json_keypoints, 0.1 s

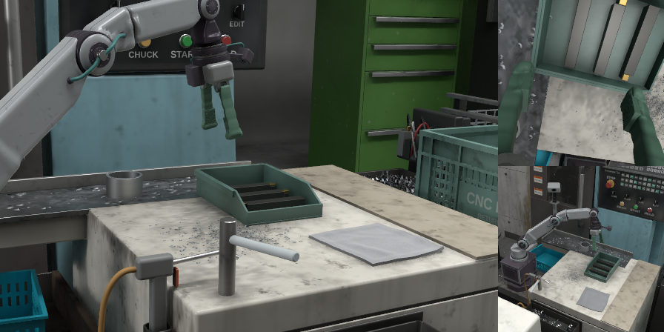R 525 153 945, 19 0 -98, -1 -100 0, 91. Camera -39 -1016 1169, 46 86 -22, 89 -46 3
{"arm": {"points": [501.8, 153.0, 1062.5, 525.5, 208.7, 944.9, 523.9, 97.4, 944.5]}}

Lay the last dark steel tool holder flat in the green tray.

{"arm": {"points": [479.5, 143.8, 1074.2, 498.7, 203.8, 955.8, 496.9, 84.0, 955.5]}}
